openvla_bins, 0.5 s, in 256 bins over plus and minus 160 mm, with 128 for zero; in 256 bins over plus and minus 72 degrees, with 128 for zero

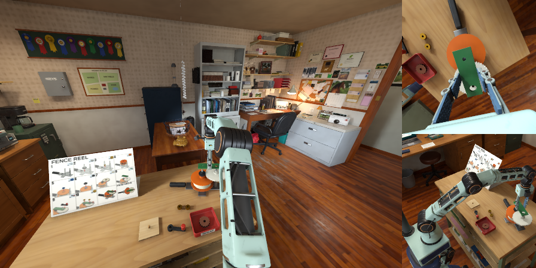R 53 184 836, 0 92 39, 2 -39 92, 47. Camera 682, 0 -92 -39

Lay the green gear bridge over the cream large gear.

128 130 129 128 128 128 64
